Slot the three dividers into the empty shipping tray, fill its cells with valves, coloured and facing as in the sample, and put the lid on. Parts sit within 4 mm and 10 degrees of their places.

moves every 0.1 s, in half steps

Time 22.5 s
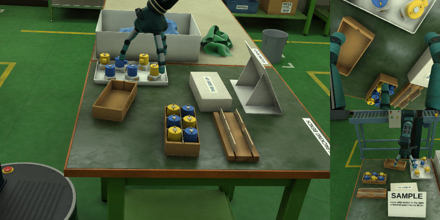C530 R494616535500600500600500497148t500416653i573542653m427542653e451533539

hold
B500500497
B500500490
B500500480
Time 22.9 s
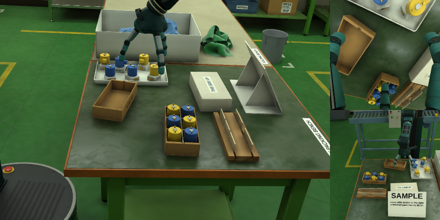C530 R494616533500600500600500495148t500416653i573542653m427542653e451533538

B500500469
R500500497 B500500460
R499500496 B500500451
B500500444
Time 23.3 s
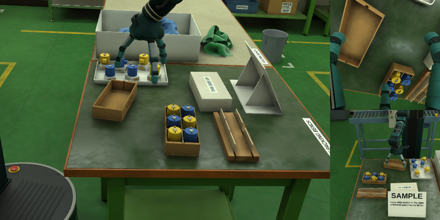C530 R491616515500600500598500482148t500416653i573542653m427542653e450533528

B500500437
B500500431
B500500426
R499500498 B500500422
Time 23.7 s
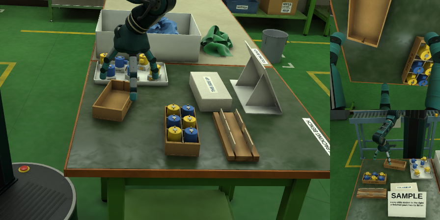C530 R482616488500600500592500462148t500416653i573542653m427542653e444533510

B500500420
B500500419
B500500420
B500500421
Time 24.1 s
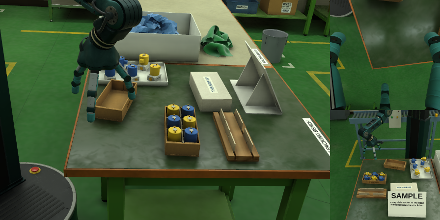C530 R464616460500600500581500441148t500416653i573542653m427542653e433533491

B500500424
B500500428
B500500433
B500500439
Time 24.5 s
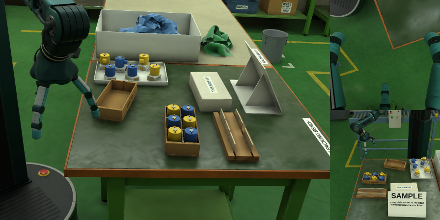C530 R444616440500600500566500425148t500416653i573542653m427542653e419533476

B500500447
R501500502 B500500455
B500500464
R503500500 B500500474
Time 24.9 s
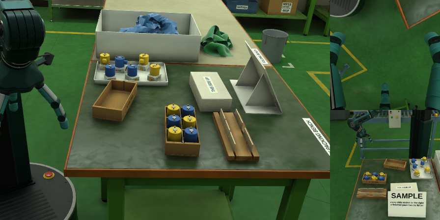C530 R430616431500600500556500417148t500416653i573542653m427542653e409533469

R503500500 B500500484
R504498502 B501500493
B510500499
B525500501
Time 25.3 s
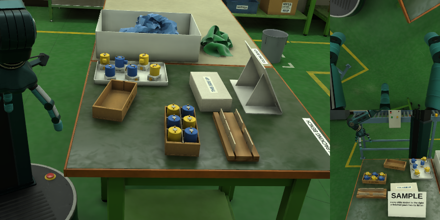C530 R429615428501600499555499416148t500416653i573542653m427542653e408533466

R502504496 B539500500
B546500500
B546500500
B537500500
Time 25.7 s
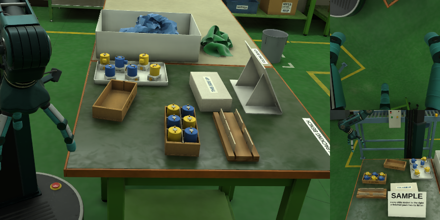C530 R441616410500600500555500416148t500416653i573542653m427542653e418533451

B520500500
B506500503
B501500510
B503500522
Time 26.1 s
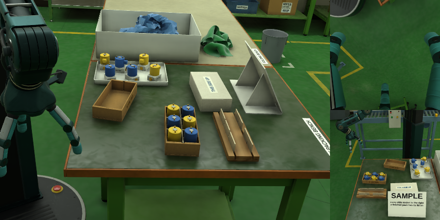C530 R443615410500600500556499417148t500416653i573542653m427542653e422533447

R504502499 B506500533
B508500543
B510500552
R501500502 B511501561
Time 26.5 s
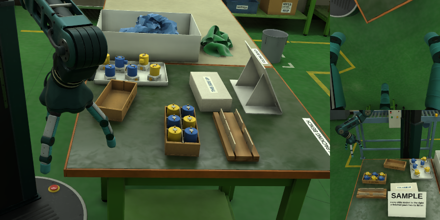C530 R462616417500600500567500426148t500416653i573542653m427542653e433532450

B512501568
R498496507 B513501572
B514501575
B515501578
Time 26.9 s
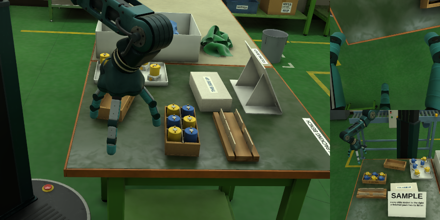C530 R487615435500600500582500442148t500416653i573542653m427542653e451533461

B515501580
B515501580
B515501577
B514501574
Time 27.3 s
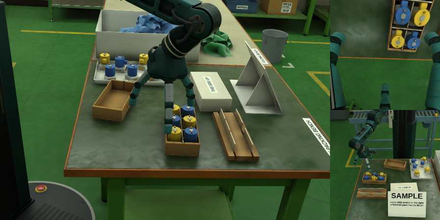C530 R509616459500600500593500463148t500416653i573542653m427542653e468533476

B512501569
B511501562
B510501554
R499500498 B509501545
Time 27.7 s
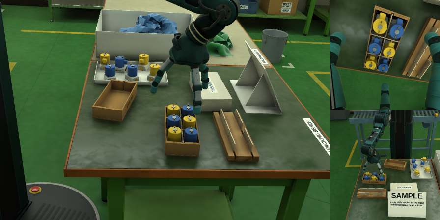C530 R522616481500600500598500480148t500416653i573542653m427542653e479533491

B507500535
B505500525
B503500515
R497500497
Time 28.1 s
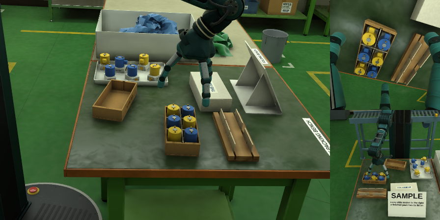C530 R525616489500600500599500487148t500416653i573542653m427542653e483533498

hold
hold
hold
hold
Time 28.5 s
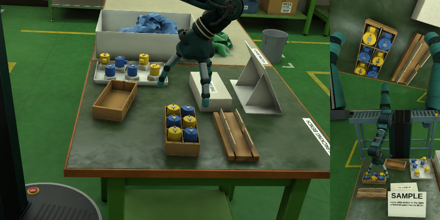C530 R525616489500600500599500487148t500416653i573542653m427542653e483533497

R500500500500504500500t500501500i499500500m501500500
R500500500500510500500t500506502i493496503m507496503
R500500500500516500500t500502500i498499500m502499500
R500500500500520500500t500505501i494496502m506496502
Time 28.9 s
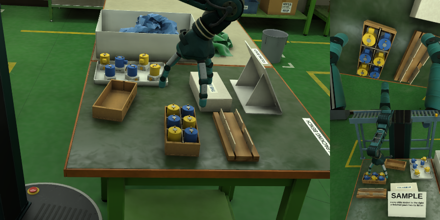C530 R525616489500600500598500478143t500419653i569540654m431540654e483533497

R500500500500524500500t500516503i479488504m521488504
R502500499500528500500t500502499i499500498m501500498
R503500497500530500500t500499498i503502497m497502497
R503500497500530500500t500498497i507504496m493504496
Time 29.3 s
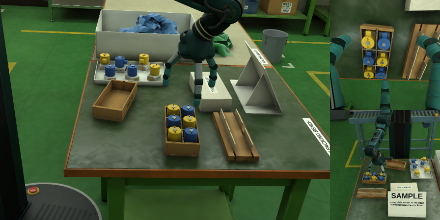C530 R526616488500600499591500458132t500425653i564537654m436537654e482532495

R503500497500532500500t500502499i500500498m500500498
R503500497502532499500t500506499i495497499m505497499
R503500497502530499500t500507500i496498500m504498500
R505502496500530500500t500508500i495497500m505497500
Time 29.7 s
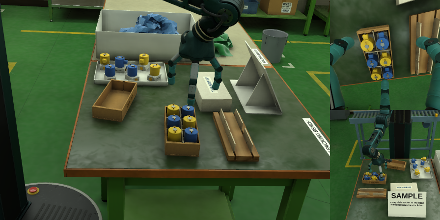C530 R526616488500600500579500438121t500432652i560535652m440535652e481534493

R506500495500532500500t500507500i495497500m505497500
R506498495500532500500t500507500i494496500m506496500
R505500496500530500500t500506500
R506502495502530499500t500506500i495497500m505497500
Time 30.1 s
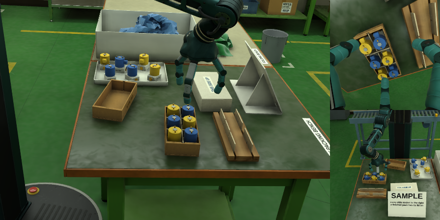C530 R527616487500600500562500421106t500441652i554531652m446531652e479535491

R506502495502530499500t500506500i495497500m505497500
R509500495500530500500t500506500i494496500m506496500
R509500495500530500500t500506500
R511500494500532500500t500506500i494496500m506496500
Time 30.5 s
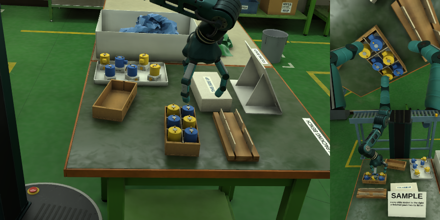C530 R529616486500600500542500409091t500448652i548528652m452528652e478537489

R509502492500532500500t500505500
R509500492500530500500t500504500i494496500m506496500
R508502491502530499500t500504500
R508502491500530497500t500505500i494497500m506497500
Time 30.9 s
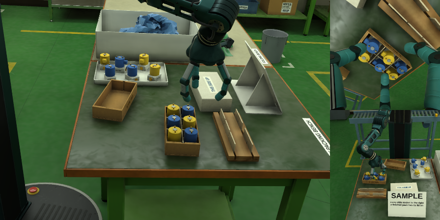C530 R531616484500600500520500402078t500454652i541524652m459524652e476538488

R509502492499532498500t500505500
R512502493500532500500t500505500i494497500m506497500
R514502491500530500500t500505500
R515502490500530500500t500507500i494497500m506497500
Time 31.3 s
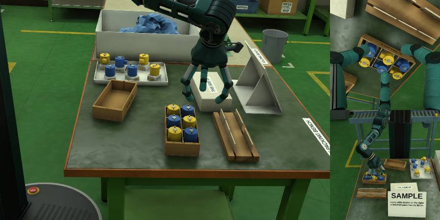C530 R534617482500600500496500400065t500461652i536521652m464521652e474540487

R512502490500530500500t500505500i491495500m509495500
R513502487500530500500t500506500i494497500m506497500
R511502488499532498500t500505500i496498500m504498500
R514502489499532498500t500505500i496498500m504498500
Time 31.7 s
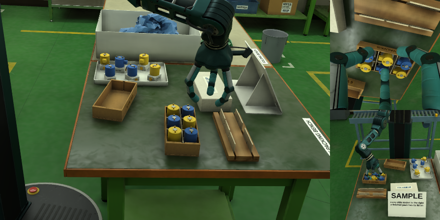C530 R536617480500600500473500404049t500468652i529517652m471517652e473541486

R511504491500526500500t500505500i496498500m504498500
R511502491500522500500t500505500i496498500m504498500
R509500492499516498500t500505500i496498500m504498500
R508500494500510497500i496498500m504498500
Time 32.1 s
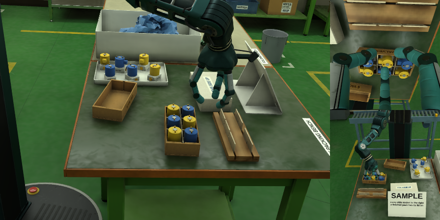C530 R539617478500600500459500409038t500474652i524514652m476514652e473541486

R503500497500506500500t500504499i495497498m505497498
Rt500513495i484491493m516491493
R501500502500500500500t500502499i497499499m503499499
Rt500507498i491495497m509495497
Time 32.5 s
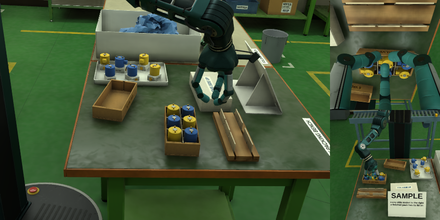C530 R539618478500600500457500410019t500481650i515509649m485509649e473541486

Rt500493503i507504504m493504504
hold
hold
Re496512501
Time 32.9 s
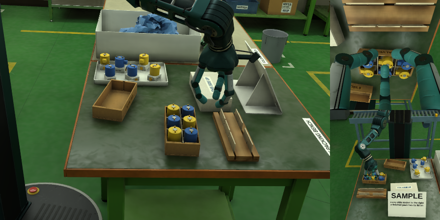C530 R539617478500600500457500410030t500476652i520512652m480512652e473541486

hold
Re493526504
R500498500e493534504
Re493538504
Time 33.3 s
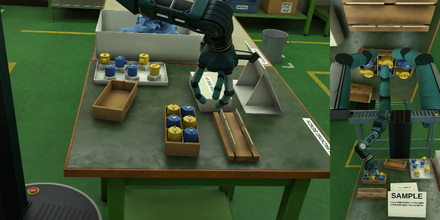C530 R539618478500600500457500410031t500476652i521512652m479512652e472546486

Re494534502
Re494538502
Re496540501
Re496542501
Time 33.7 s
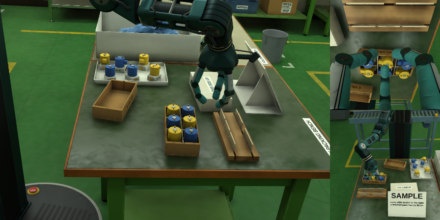C530 R539617478500600500457500410031t500476652i521512652m479512652e470554487

Re498542501
Re500542500
R500498500e502540499
Re503538497
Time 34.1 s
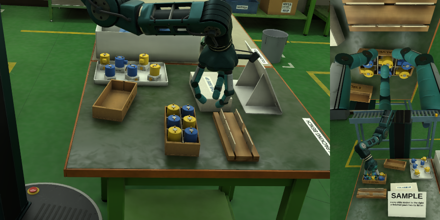C530 R539617478500600500457500410031t500476652i521512652m479512652e470564487

Re504536499
Re504536499
Re506536498
Re506536498
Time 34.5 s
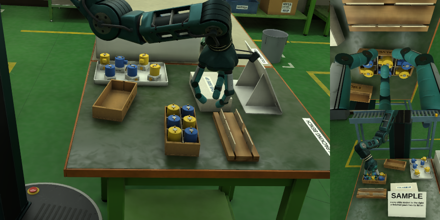C530 R539617478500600500457500410031t500476652i521512652m479512652e471572486

Re507534496
Re507532496
R500500500e507528496
Re507524496
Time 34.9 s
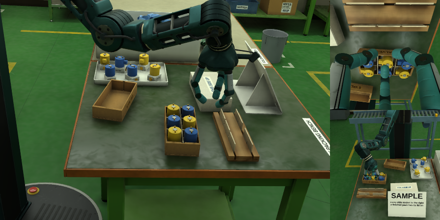C530 R539617478500600500457500410031t500476652i521512652m479512652e473579486

Re506520498
R500502500e506518498
Re506514498
hold
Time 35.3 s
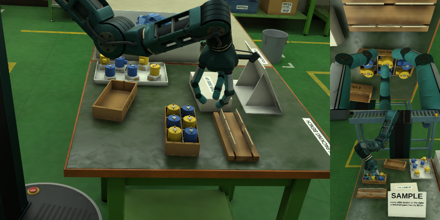C530 R539617478500600500457500410031t500476652i521512652m479512652e474583485

Re502508499
hold
hold
hold
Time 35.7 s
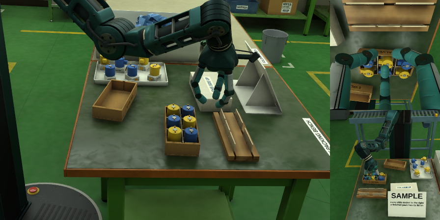C530 R539617478500600500457500410031t500476652i521512652m479512652e474584485

hold
R506504501
R513508500t500499500
R520510496
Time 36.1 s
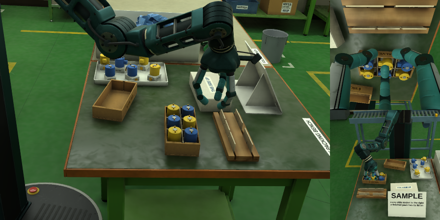C530 R541619478500600500457500410032t500475652i521512652m479512652e475583485

R526512494t500499500i502501500m498501500
R532516494t500499500
R536520496t500499500
R533526496t500499500
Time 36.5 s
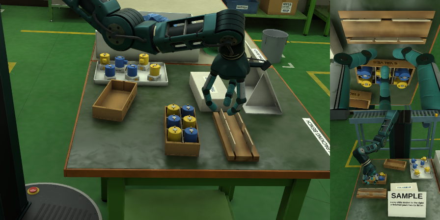C530 R548622477499600500457500410035t500474652i522513652m478513652e479577484

R527528495t500498500i501501500m499501500
R519530497499500498500t500499500
R514530498
R507534499
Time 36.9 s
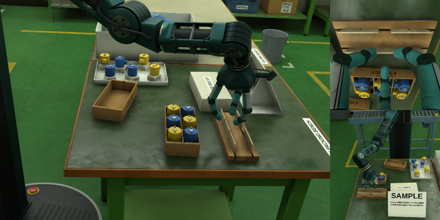C530 R552629476499600500457499410037t500473652i523514653m477514653e482572484

R503532500
R500530500
R500528500
R500522500
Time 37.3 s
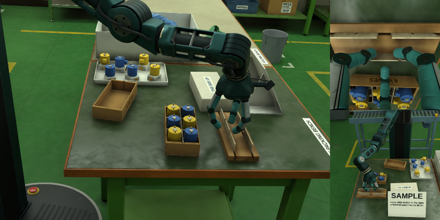C530 R552636476500600500457500410037t500473652i523514653m477514653e483571484

R500516500
hold
hold
R500500500
hold
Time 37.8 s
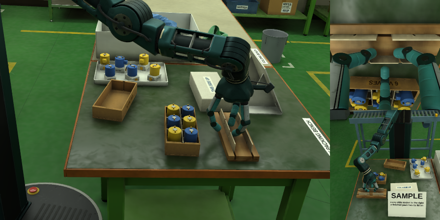C530 R552637476500600500457500410037t500473652i523514653m477514653e483571484

Rt500503500i497499500m503499500
Rt500505500i496497500m504497500
Rt500505500
Rt500505500i495497500m505497500
Rt500505500i495497500m505497500
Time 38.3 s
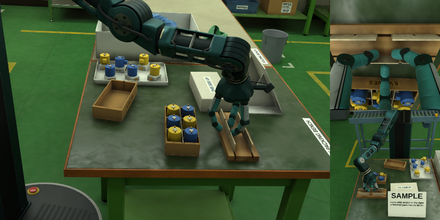C530 R552637476500600500457500410027t500479652i519511653m481511653e483571484

Rt500505500i495497500m505497500
Rt500505500i495497500m505497500
Rt500505500i495497500m505497500
Rt500505500i495497500m505497500
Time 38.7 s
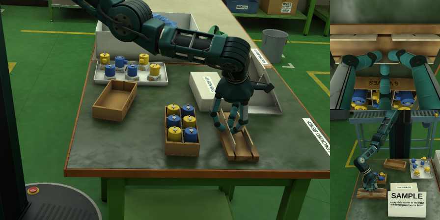C530 R552637476500600500457500410013t500485652i513508653m487508653e483571484

Rt500505500i495497500m505497500
Rt500505500i495497500m505497500
Rt500505500i495497499m501499499
Rt500506500i499499499
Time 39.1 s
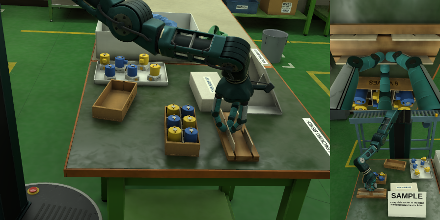C530 R552637476500600500457500410004t500490653i509505653m490506654e483571484

Rt500502499i496498498m505497498
Rt500504497i493496496m510494496
Rt500507495i489493493m514492493
Rt500508495i488493493m514492492
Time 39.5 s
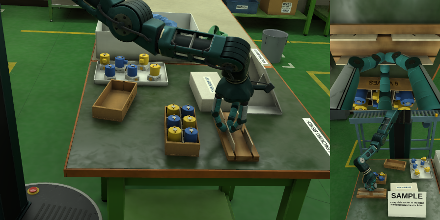C530 R552637476500600500457500410001t500492652i507504652m491505653e483571484

hold
hold
R501496502
R500484500e500484500
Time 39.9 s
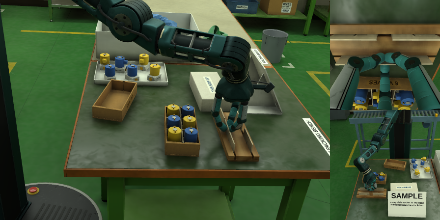C530 R552637476500600500457500410001t500492652i506504652m491505653e483571484

R500468500e500466500
R500454500e500458500
R498446501e498460501
R498448501e498460501
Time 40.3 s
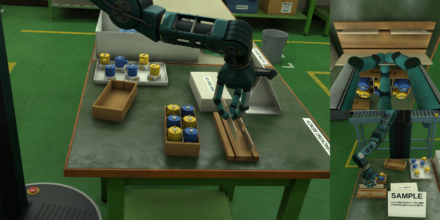C530 R552626476500600500457500410000t500492652i506504652m491505653e483563484

R500454500e500456500
R500458500e502456499
R500458500e500456500
R500464500e502454499
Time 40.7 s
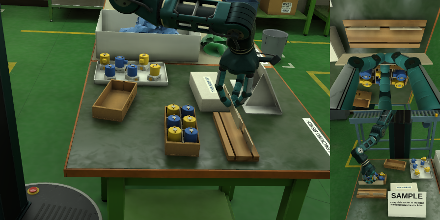C530 R552617476500600500457500410000t500492652i506504652m491505653e483554484

R500476500e502458499
R500490500
R500498500
hold
